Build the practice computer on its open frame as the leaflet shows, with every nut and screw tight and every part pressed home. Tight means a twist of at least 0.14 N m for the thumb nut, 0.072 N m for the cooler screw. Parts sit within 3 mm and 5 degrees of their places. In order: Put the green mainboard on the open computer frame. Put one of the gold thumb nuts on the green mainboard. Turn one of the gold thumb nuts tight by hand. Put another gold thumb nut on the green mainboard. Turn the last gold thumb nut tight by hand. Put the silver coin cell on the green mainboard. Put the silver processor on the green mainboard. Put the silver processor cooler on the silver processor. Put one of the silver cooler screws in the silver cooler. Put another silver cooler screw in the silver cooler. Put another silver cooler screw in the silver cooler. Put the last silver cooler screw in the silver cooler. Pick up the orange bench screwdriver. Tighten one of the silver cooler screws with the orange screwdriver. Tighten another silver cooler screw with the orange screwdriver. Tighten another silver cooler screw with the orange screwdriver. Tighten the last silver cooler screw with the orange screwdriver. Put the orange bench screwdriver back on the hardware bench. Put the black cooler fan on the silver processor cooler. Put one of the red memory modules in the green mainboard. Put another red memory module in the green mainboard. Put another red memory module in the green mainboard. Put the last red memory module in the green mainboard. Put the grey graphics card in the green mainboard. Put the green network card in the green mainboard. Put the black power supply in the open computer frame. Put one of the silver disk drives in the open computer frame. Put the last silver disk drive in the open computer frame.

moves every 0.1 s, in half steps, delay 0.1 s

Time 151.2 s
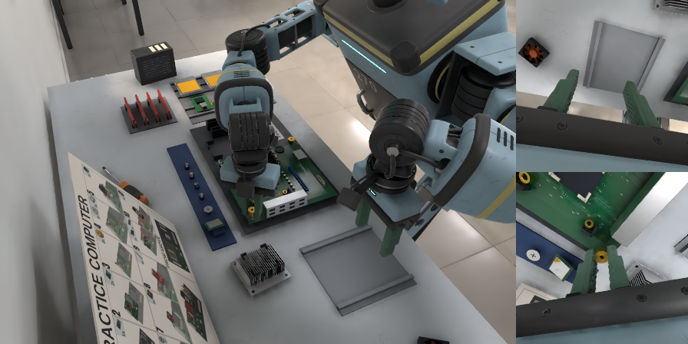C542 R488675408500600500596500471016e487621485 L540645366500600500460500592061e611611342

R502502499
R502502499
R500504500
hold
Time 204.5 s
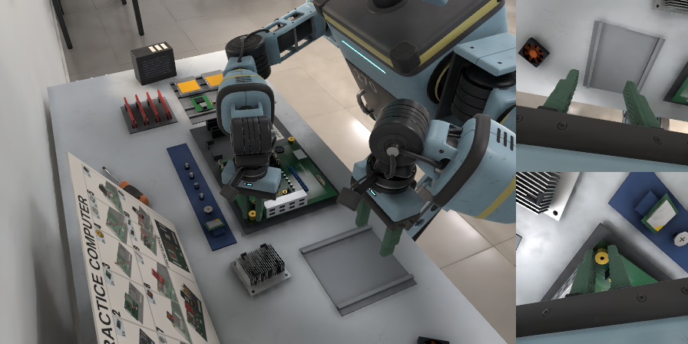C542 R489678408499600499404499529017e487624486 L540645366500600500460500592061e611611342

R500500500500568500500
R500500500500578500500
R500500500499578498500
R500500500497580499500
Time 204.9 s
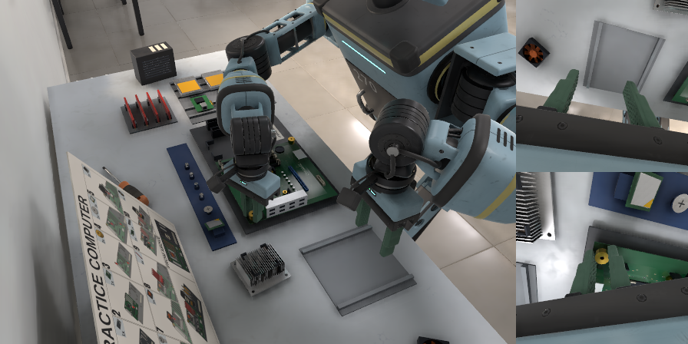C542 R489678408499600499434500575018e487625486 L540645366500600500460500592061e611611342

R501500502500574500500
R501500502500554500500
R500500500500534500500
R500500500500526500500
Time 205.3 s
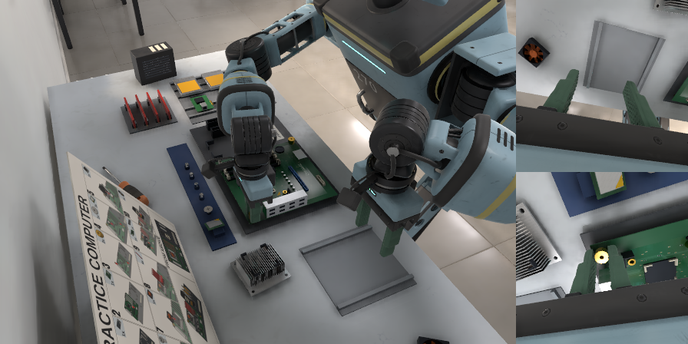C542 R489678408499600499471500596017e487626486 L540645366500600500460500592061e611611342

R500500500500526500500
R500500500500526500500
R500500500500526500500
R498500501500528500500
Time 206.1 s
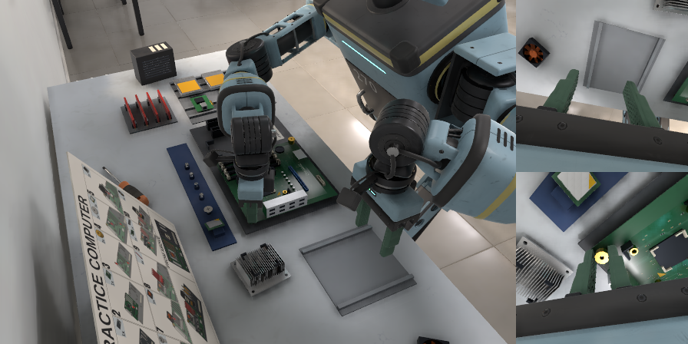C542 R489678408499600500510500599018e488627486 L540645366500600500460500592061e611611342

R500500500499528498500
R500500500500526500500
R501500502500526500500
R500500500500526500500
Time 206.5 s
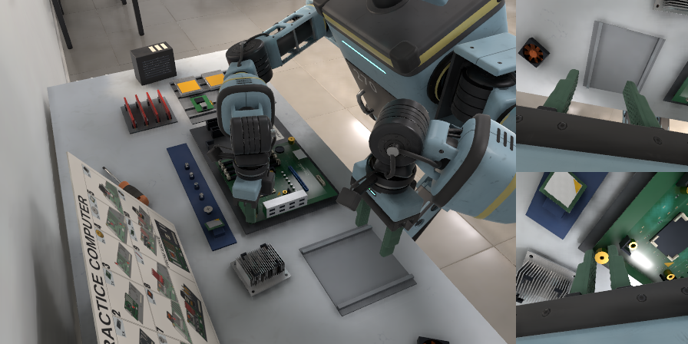C542 R489678408499600499530501595018e488628486 L540645366500600500460500592061e611611342

R500500500500526500500
R500500500500526500500
R500500500500532500500
R501500502500552500500
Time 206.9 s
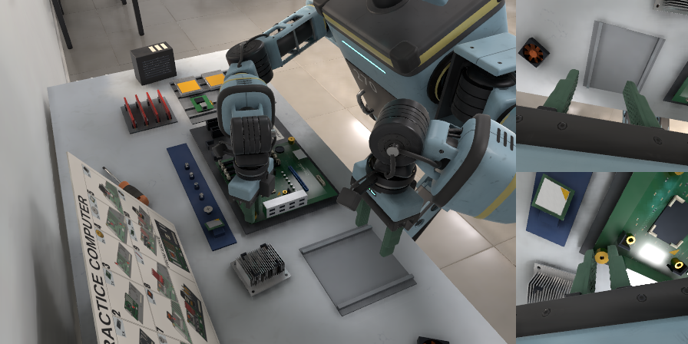C542 R489678408499600500550501586017e488628486 L540645366500600500460500592061e611611342

R503500501500572500500
R500500500500570500500
R501502502500540500500
hold
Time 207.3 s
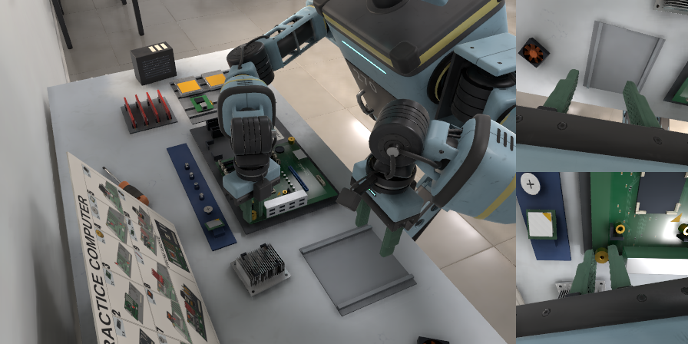C542 R489678408499600500582501557018e488629485 L540645366500600500460500592061e611611342

hold
R500500500500500500514
R500500500500500500511
hold
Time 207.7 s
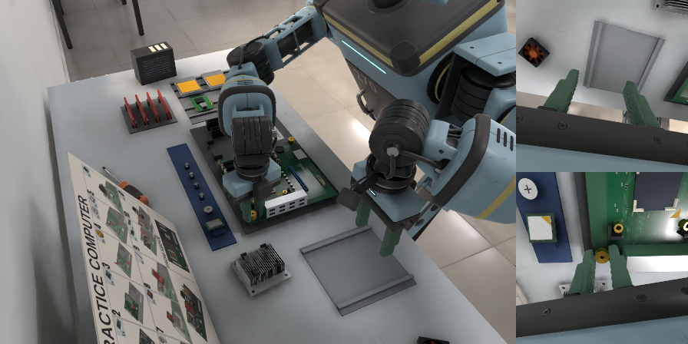C542 R489678408499600500583501556028e488629485 L540645366500600500460500592061e611611342

hold
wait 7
R500500500500492500500
R500500500500470500500
R500500500500448500500
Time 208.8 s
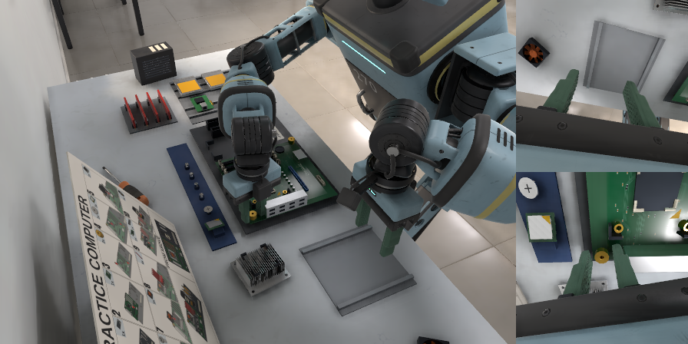C542 R489678408499600500579501561028e488629486 L540645366500600500460500592061e611611342

R500500500500440500500
R500500500501438502500
R500500500501440502500
R499500498500440500500
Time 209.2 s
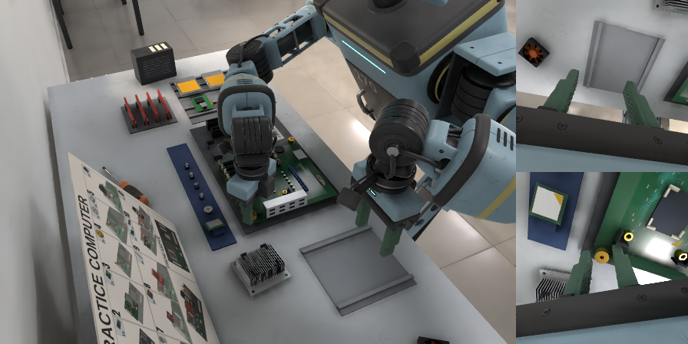C542 R489678408498600499544501590028e488628486 L540645366500600500460500592061e611611342

R497500499500440500500
R498500501501440502500
R500500500500438500500
R502500499500438500500
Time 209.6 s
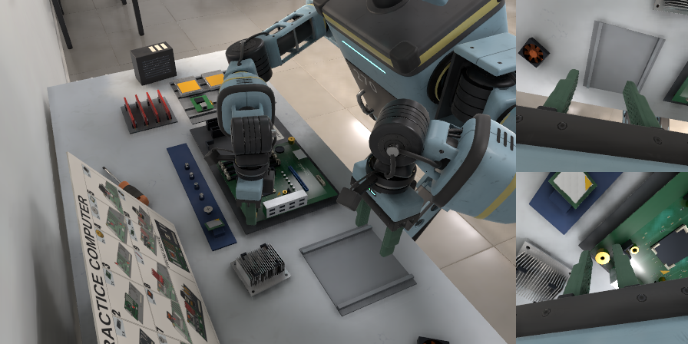C542 R489678408498600499500501600028e487626486 L540645366500600500460500592061e611611342

R500500500500440500500
R500498500501440502500
R498500501501440502500
R500500500500440500500
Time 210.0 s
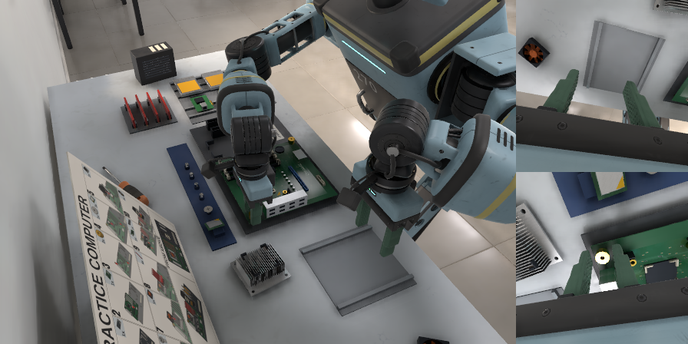C542 R489678408498600499455500589028e487625486 L540645366500600500460500592061e611611342

R500500500500440500500
R500500500500440500500
R500500500500438500500
R500500500501438502500
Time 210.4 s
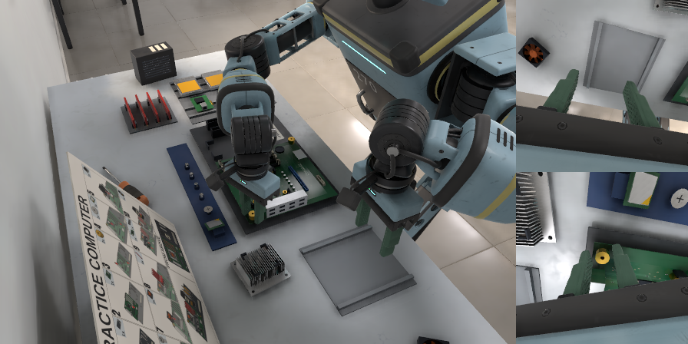C542 R489678408499600498420500560028e487624486 L540645366500600500460500592061e611611342

R500500500501440502500
R500500500502440499500
R500500500502440499500
R500500500500440500500
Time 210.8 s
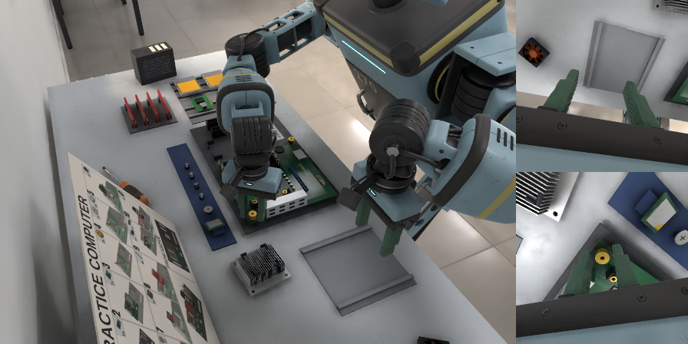C542 R489678408499600499402500517028e487623486 L540645366500600500460500592061e611611342

R500500500500440500500
R500500500500440500500
R502500499500438500500
R500500500501438502500
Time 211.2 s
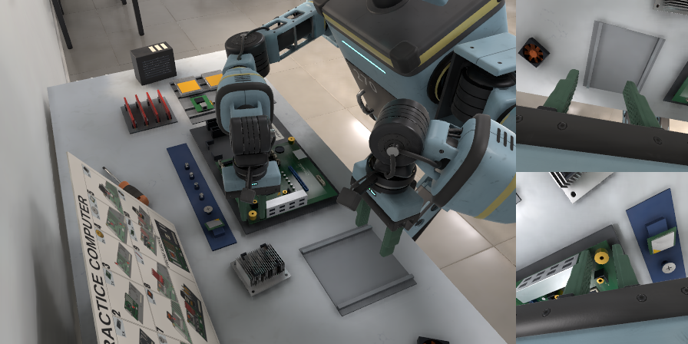C542 R489678408500600499404499472028e487623486 L540645366500600500460500592061e611611342

R500500500501446502500
R500500500500470500500
hold
hold
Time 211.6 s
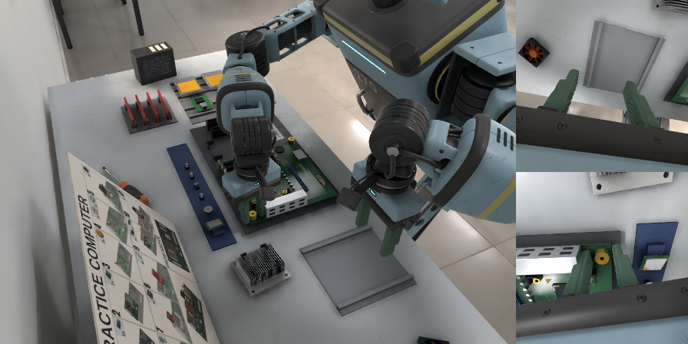C542 R489678408499600499418499443028e487622486 L540645366500600500460500592061e611611342

hold
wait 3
R500500500500500500495
hold
R500500500500500500495
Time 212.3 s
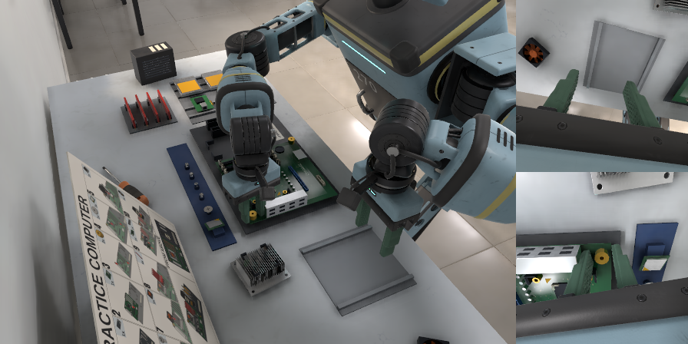C542 R489678408500600499417499444023e487622486 L540645366500600500460500592061e611611342

hold
R500500500500500500495
hold
R500500500500500500495
R500500500500500500504
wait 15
R500500500500510500500
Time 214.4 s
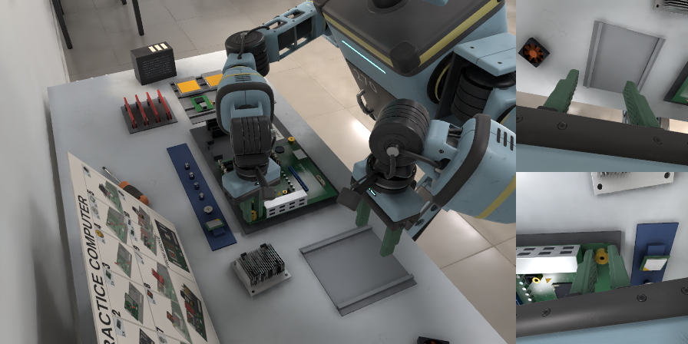C542 R489678408500600499417499444017e487622486 L540645366500600500460500592061e611611342

R500500500500540500500
R500500500500566500500
R502500499497578499500
R502500499497578499500
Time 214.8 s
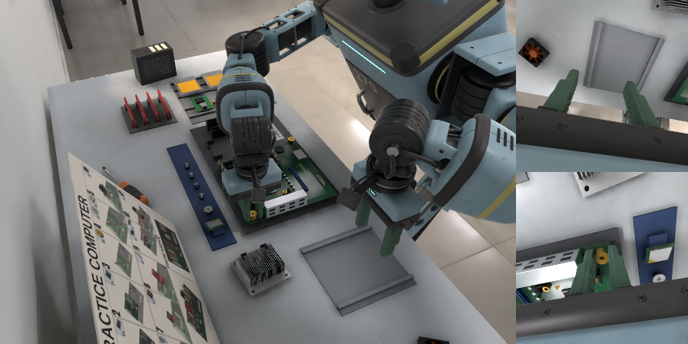C542 R489678408499600498401499483017e486623486 L540645366500600500460500592061e611611342

R500500500500578500500
R501500502500572500500
R500500500500554500500
R500500500499534498500
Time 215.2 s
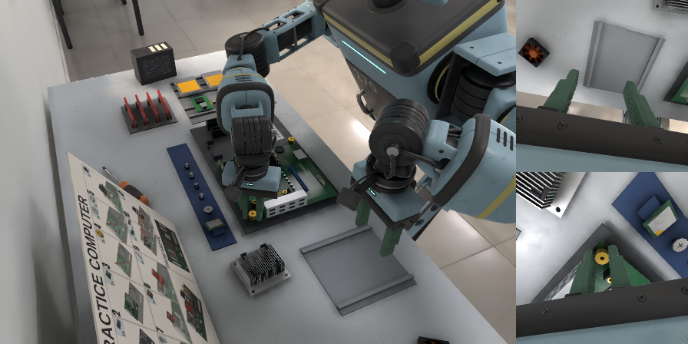C542 R489678408499600499404499530018e487623486 L540645366500600500460500592061e611611342

R500500500499526498500
R500500500500526500500
R500500500500526500500
R500500500500526500500
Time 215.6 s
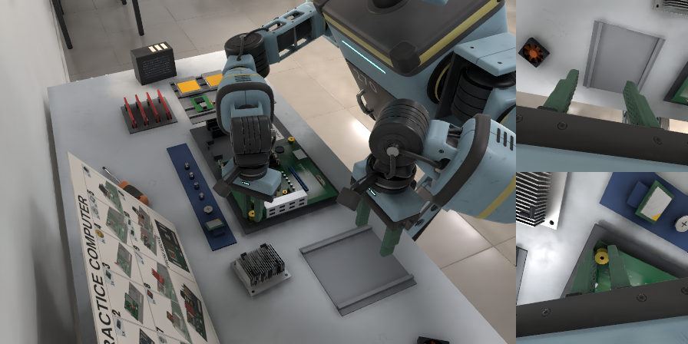C542 R489678408499600499413500549017e487624486 L540645366500600500460500592061e611611342

R500500500500526500500
R500500500500526500504
R500500500500534500500
R500500500500554500500
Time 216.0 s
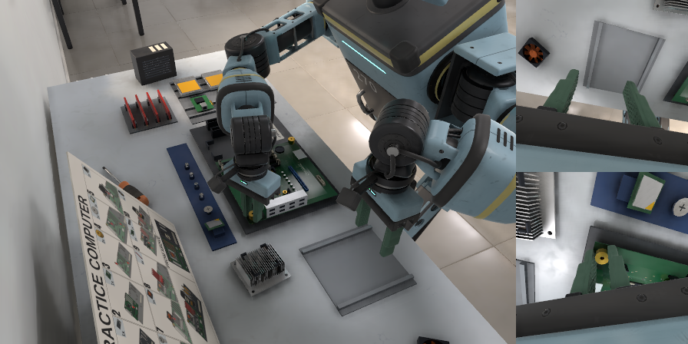C542 R489678408499600499425500566017e487624486 L540645366500600500460500592061e611611342

R500500500499570498500
R500500500499572498504
R500500500500552500500
R502500499500534500500
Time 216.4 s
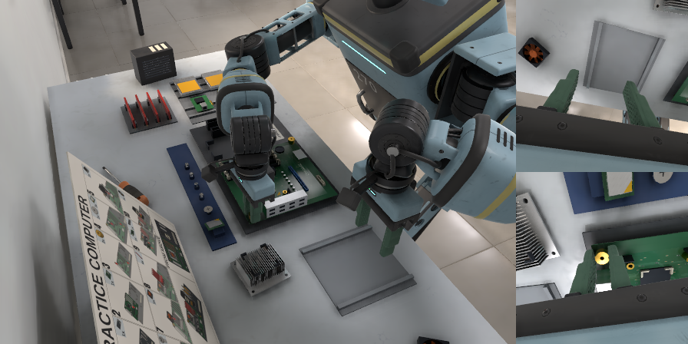C542 R488678408499600499464501593018e487625486 L540645366500600500460500592061e611611342

R502500499500528500500
R502500499500526500500
R500500500499524498500
R500500500499524498500
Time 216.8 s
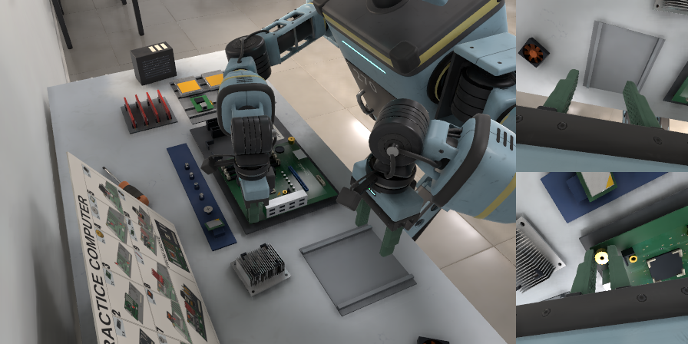C542 R489678408498600500484500599017e487625486 L540645366500600500460500592061e611611342

R500500500500528500500
R500500500500528500500
R500500500500532500500
R500500500498552501500
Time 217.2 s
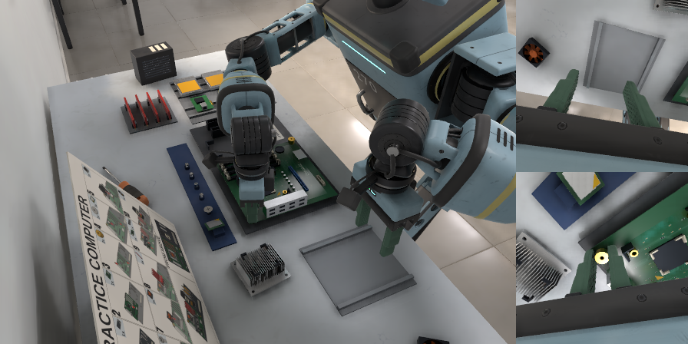C542 R489678408499600499505501600017e487626486 L540645366500600500460500592061e611611342

R500500500498572501500
R500500500500482500500
R500500500502448499500
hold
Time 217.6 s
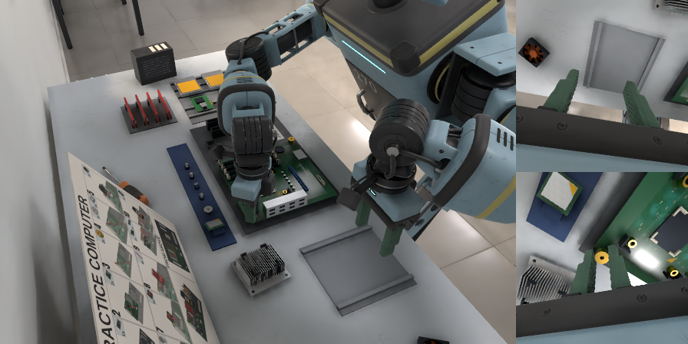C542 R489678408499600500514501599018e487626486 L540645366500600500460500592061e611611342

hold
hold
R500500500500500500514
R500500500500500500511
hold
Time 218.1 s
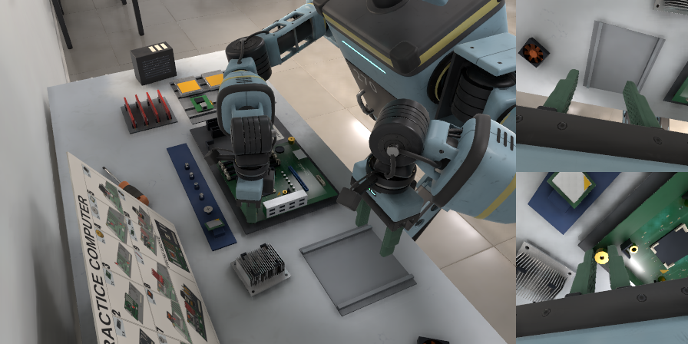C542 R489678408499600500512500599027e487626486 L540645366500600500460500592061e611611342

hold
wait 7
R500500500500492500500
R500500500500470500500
R500500500500448500500
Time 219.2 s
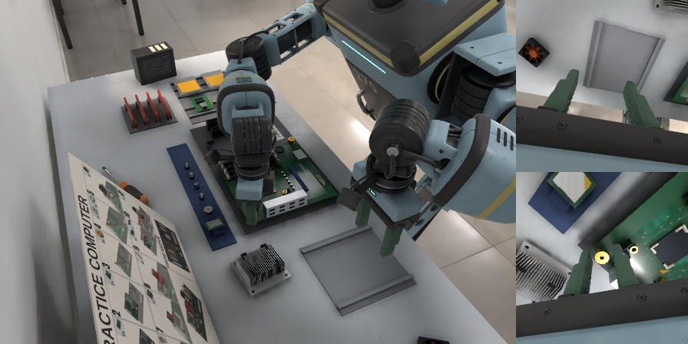C542 R489678408499600500507500600028e487625486 L540645366500600500460500592061e611611342

R500500500500440500500
R500500500501440502500
R500500500501440502500
R500500500500446500500
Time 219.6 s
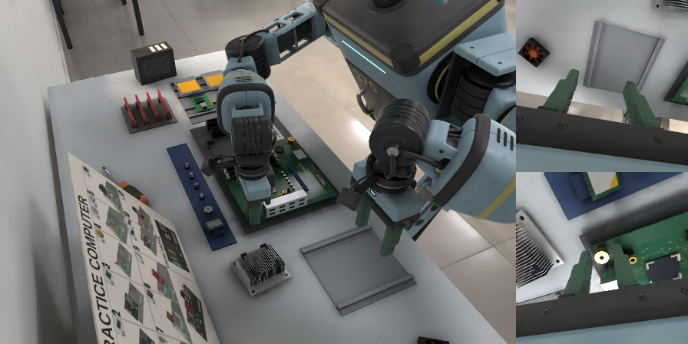C542 R489678408498600500463500593028e487624486 L540645366500600500460500592061e611611342

R496500500500470500500
hold
hold
R502500499500500500500
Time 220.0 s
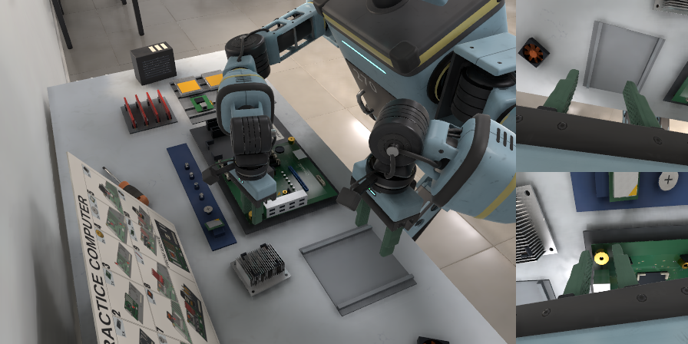C542 R488678408499600499446500584028e487624486 L540645366500600500460500592061e611611342

hold
hold
hold
R501500502500500500472
hold
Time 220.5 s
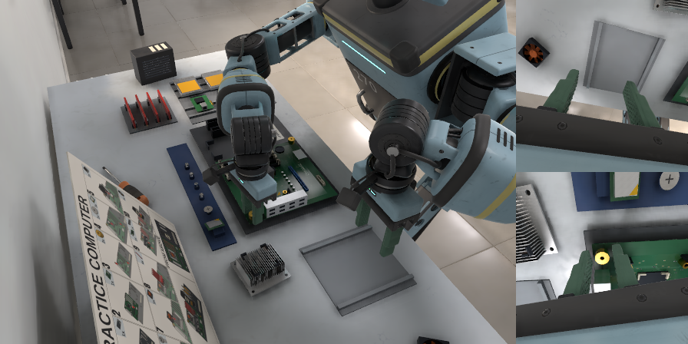C542 R489678408499600499445500584019e487624486 L540645366500600500460500592061e611611342

R500500500
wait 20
R500500500500504500500
R500500500500512500500
R500500500500518500500
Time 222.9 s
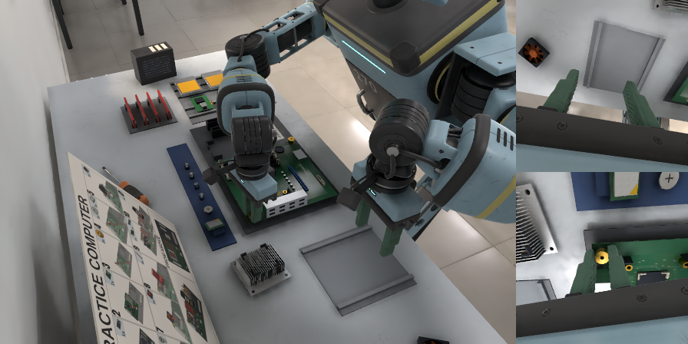C542 R489678408498600499447500585017e487624486 L540645366500600500460500592061e611611342

R500500500500520500500
R500500500500514500500
R500500500500510500500
R500500500500508500500
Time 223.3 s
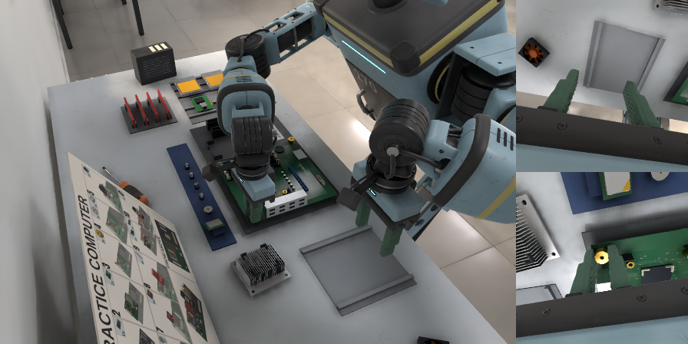C542 R489678408498600499457500590017e487624486 L540645366500600500460500592061e611611342

R500500500500508500500
R500500500500508500500
R500500500500506500500
R500500500500506500500
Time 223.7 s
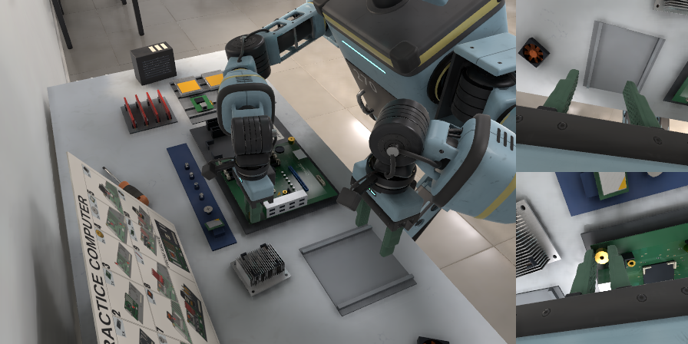C542 R489678408498600500463500593017e487624486 L540645366500600500460500592061e611611342

R500500500500508500500
R500500500500510500500
R500500500500514500500
R500500500500518500500
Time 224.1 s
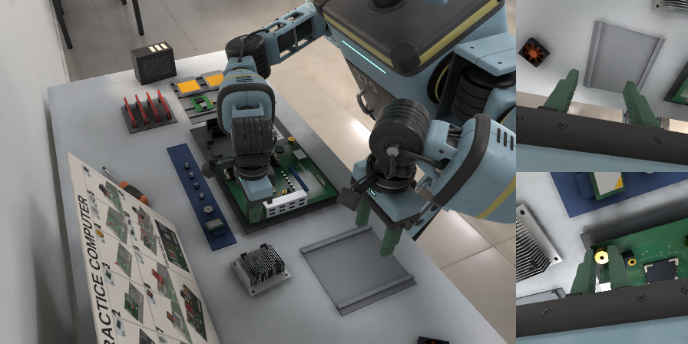C542 R489678408498600500469500595017e487625486 L540645366500600500460500592061e611611342

R500500500500522500500
R500500500500522500500
R500500500499520498500
R500500500499522498500
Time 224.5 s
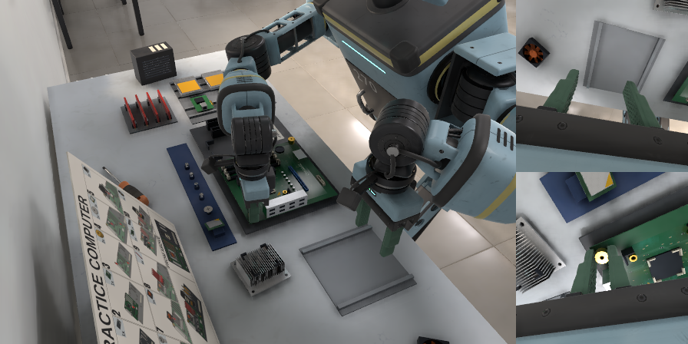C542 R489678408498600500484500599016e487625486 L540645366500600500460500592061e611611342

R500500500500522500500
R500500500500522500500
R500500500500494500500
hold
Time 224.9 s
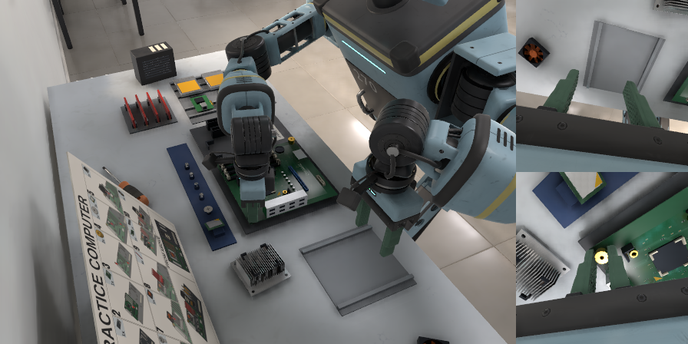C542 R489678408499600500498500600016e487625486 L540645366500600500460500592061e611611342

hold
hold
hold
R500500500500498500515
R500500500500498500512
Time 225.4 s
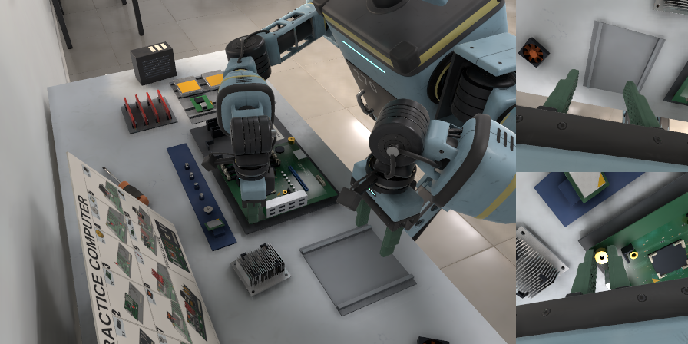C542 R489678408499600500492500600017e487625486 L540645366500600500460500592061e611611342

hold
hold
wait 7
R500492500
R500482500500500500503
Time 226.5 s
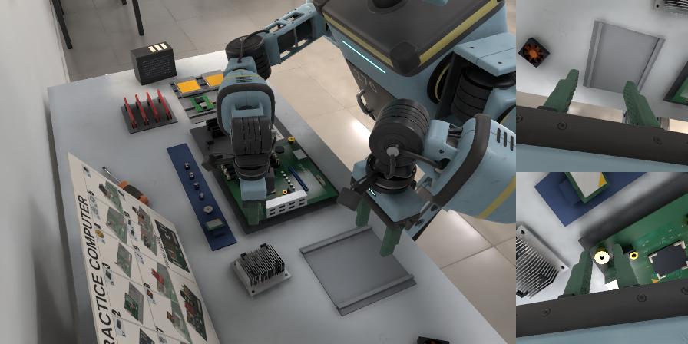C542 R489678408499600500491500600028e487625486 L540645366500600500460500592061e611611342

R500470500
R498460501
R490458503500496500496
R479468508500492500500
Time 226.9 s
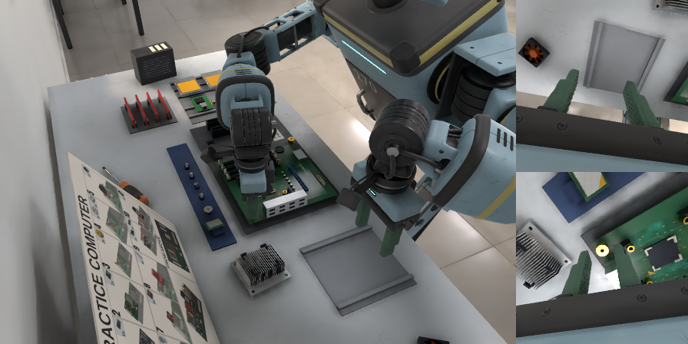C542 R488670408499600500490500600031e486621486 L540645366500600500460500592061e611611342

R464482514500488500500
R453496519501484497500
R447502520501482497500
R445502521500480500500
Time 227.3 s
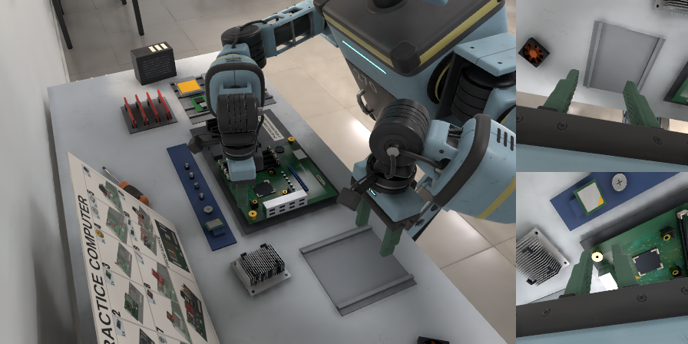C542 R480667412500600500480500598027e483619489 L540645366500600500460500592061e611611342

R445502521500480500500
R444504520500480500503
R449510517500482500500
R459518513500486500500
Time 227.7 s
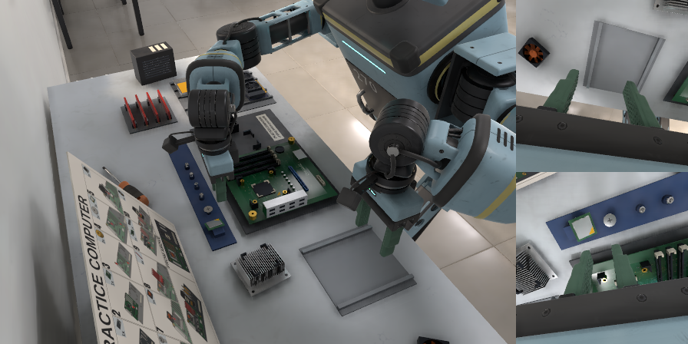C542 R468668416500600500465501594030e481619493 L540645366500600500460500592061e611611342

R475528506500492500500
R489534502
R498532501
R498524501
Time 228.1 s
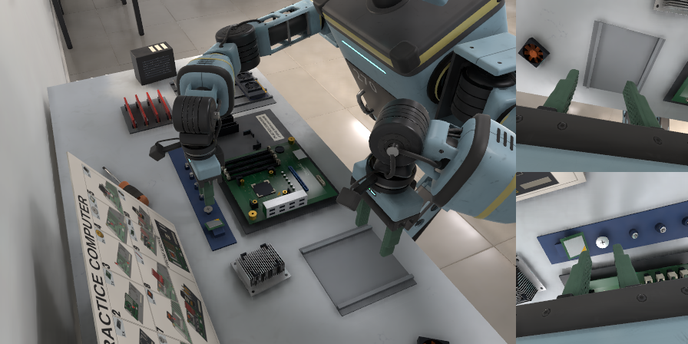C542 R463674418501600500461500592030e481622493 L540645366500600500460500592061e611611342

R500512500
hold
hold
hold
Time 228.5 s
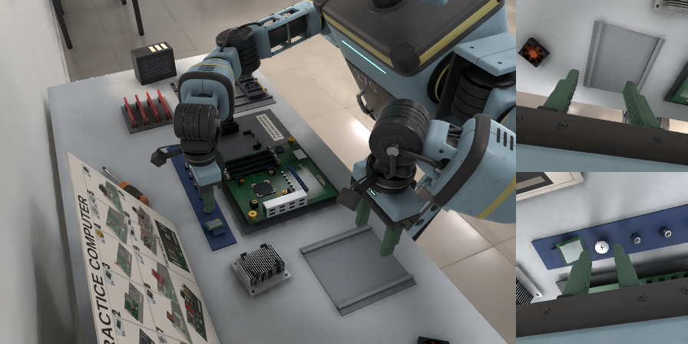C542 R463676418500600500461501592030e481623493 L540645366500600500460500592061e611611342

R500504500
R501508502501500502503
R501512502
R500516500500498500494
R502518499
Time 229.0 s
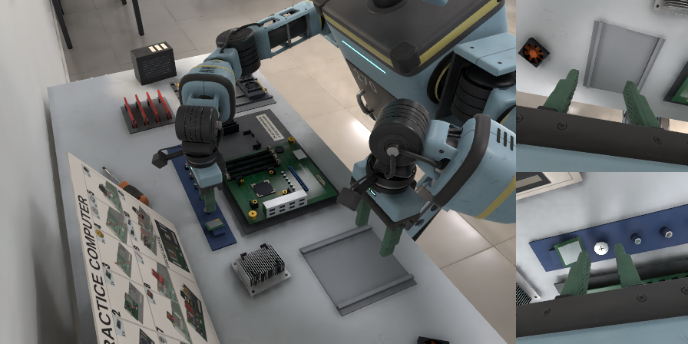C542 R463678418500600500461500592032e481624493 L540645366500600500460500592061e611611342

R502516499
R500512500
R500510500
hold
